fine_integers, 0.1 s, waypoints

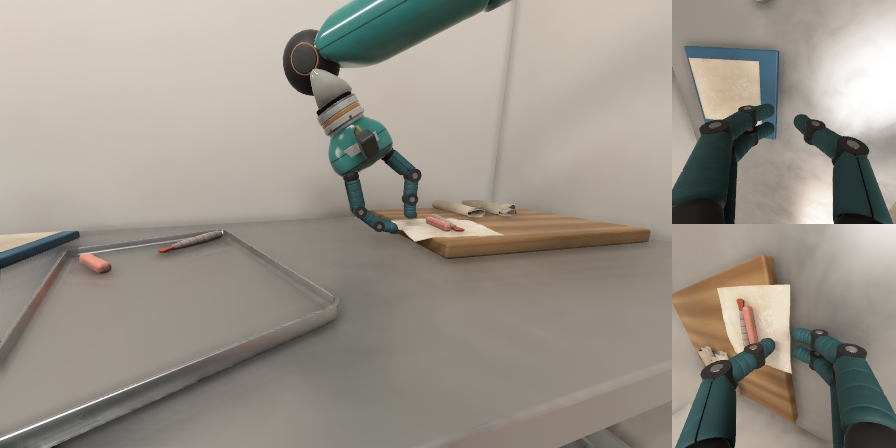R 523 -235 888, -10 -52 -85, 17 83 -53, 19, tips 0 -19 146, 12 18 146, -12 18 146. L 507 308 935, 19 0 -98, -98 1 -19, 21, tips 0 20 145, 12 -19 146, -12 -18 147. Base. Head -18 12. Camera 184 -29 958, 93 -30 -21, -31 -95 0
52332,-23458,88765,-3022,-29544,8484,1902,0,-1856,14562,1151,1753,14647,-1152,1760,14635,50691,30792,93549,-21125,21303,-2099,2101,0,1960,14533,1151,-1871,14639,-1151,-1830,14653,0,0,0,-3126,2092

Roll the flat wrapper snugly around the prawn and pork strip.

52421,-23599,88078,-2985,-29574,8356,1894,0,-1853,14478,1151,1828,14725,-1151,1759,14676,50683,30839,93568,-21025,21401,-2110,2176,0,1970,14531,1151,-1905,14634,-1151,-1841,14648,43,13,-3,-3122,2092
